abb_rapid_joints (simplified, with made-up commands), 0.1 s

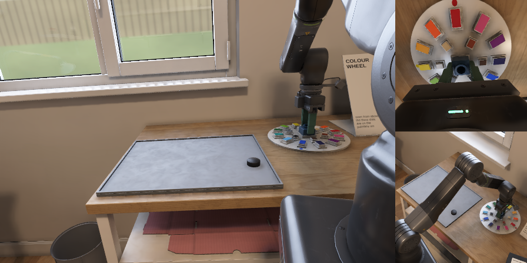R joints -7 64 64 0 52 83, 684 6 38, 0 0 -100, -97 -24 0, 39. Torso joints 473. Base. Camera -145 159 312, 91 27 -32, 26 -96 -7
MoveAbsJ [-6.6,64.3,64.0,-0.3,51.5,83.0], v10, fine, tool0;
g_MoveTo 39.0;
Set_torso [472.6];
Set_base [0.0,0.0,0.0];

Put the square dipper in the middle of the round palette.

MoveAbsJ [-6.6,64.3,64.0,-0.4,51.5,83.0], v10, fine, tool0;
g_MoveTo 54.0;
Set_base [-0.1,0.2,0.0];
